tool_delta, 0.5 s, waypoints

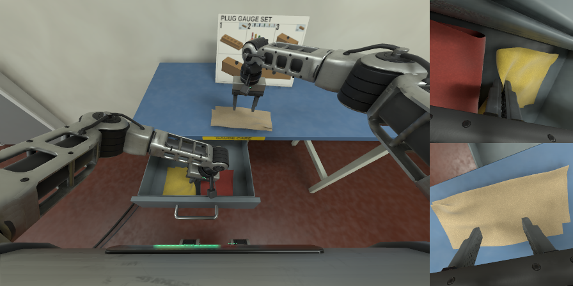R 119 394 463, 0 100 0, -99 0 11, 65. L -88 565 216, -48 88 1, -88 -48 0, 3. Base. Head 0 54. Camera 1320, 0 81 58, 100 0 0

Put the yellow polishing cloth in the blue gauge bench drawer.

R500500500 L500499490501501501523 E499500
